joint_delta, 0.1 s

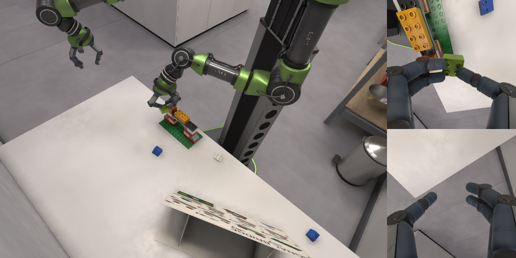R joints 0 51 24 -1 -116 -1, 646 -227 963, -1 0 -100, 100 1 -1, 46, tips 0 -33 146, 12 31 146, -12 31 146. L joints -39 -12 106 -31 -68 -127, 391 39 906, 0 -1 -100, 99 16 0, 15, tips 0 16 129, 12 -16 131, -12 -16 131. Torso joints 776. Base. Camera 567 662 1629, -28 -54 -80, -94 33 11

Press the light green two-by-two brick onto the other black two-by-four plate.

R500500500500500500500t500500499i500500500m500500500 L484399588455444608485t500491495i500507497m500508497 B500500500
